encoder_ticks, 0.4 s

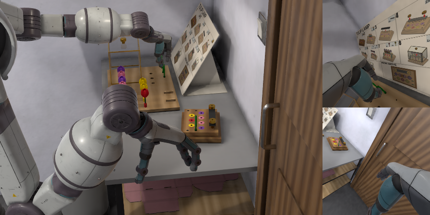R joints 17 1 38 141 21 -115 -24, 418 -406 257, 0 0 -100, 100 0 0, 119, tips 21 -13 152, 30 130 154, 6 130 155. L joints 55 45 -48 68 24 -56 58, 849 522 96, 10 5 -99, -84 -54 -11, 14, tips 21 -34 153, 23 -83 155, 9 -54 93. Torso joints 552. Base. Camera -42 -1424 1068, 36 80 -49, 90 -42 -3
2238,2062,2483,3649,2293,745,1771,119,21,-13,152,30,130,154,6,130,155,2675,2559,1506,2818,2318,1409,2711,14,21,-34,153,23,-83,155,9,-54,93,552,0,0,2048

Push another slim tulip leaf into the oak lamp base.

2238,2062,2483,3649,2293,745,1771,119,21,-13,152,30,130,154,6,130,155,2666,2551,1507,2806,2306,1419,2723,5,21,-40,153,23,-75,155,9,-54,93,552,0,0,2048
